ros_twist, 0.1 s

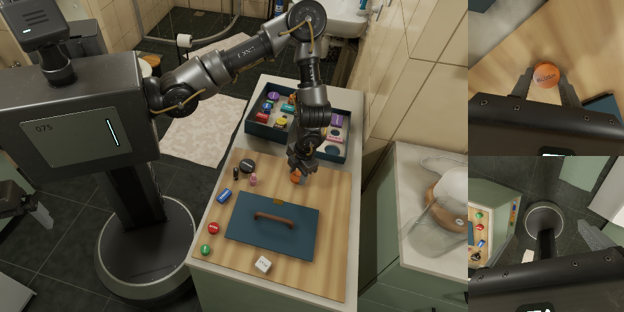R 371 -110 330, 0 0 -100, 0 -100 0, 110. L 214 611 28, 0 0 -100, 98 18 0, 46. Camera 741 224 868, -62 18 -77, 28 96 0

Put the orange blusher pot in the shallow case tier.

right_twist: {linear: {x: 0.000, y: 0.000, z: 0.000}, angular: {x: 0.00, y: 0.00, z: 0.00}}
right_gripper: {position: 0.110}
left_twist: {linear: {x: -0.004, y: 0.004, z: 0.019}, angular: {x: 0.00, y: 0.00, z: 0.00}}
left_gripper: {position: 0.036}
